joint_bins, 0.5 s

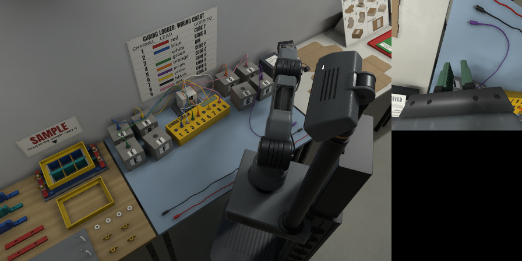R joints 84 55 64 -14 76 -73, 74 -546 161, -26 21 -94, 13 97 18, 19. Torso joints 549. Base. Camera 79 667 1242, 24 -57 -78, -94 -34 -4

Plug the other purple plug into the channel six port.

116 119 164 60 125 163 52 128 128 128 128
